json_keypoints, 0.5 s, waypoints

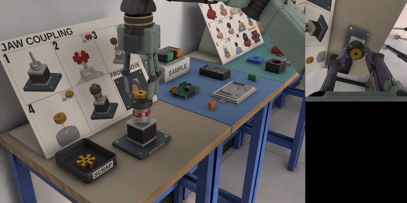R 565 279 1011, 0 0 -100, -78 -62 0, 50. Camera -57 602 1322, 78 -44 -45, -50 -87 -1
{"arm": {"points": [565.3, 279.4, 1130.6, 592.2, 301.0, 1010.5, 537.5, 257.7, 1010.8]}}

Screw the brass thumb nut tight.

{"arm": {"points": [515.7, 240.8, 1188.0, 560.7, 284.4, 1076.3, 502.0, 218.0, 1062.7]}}
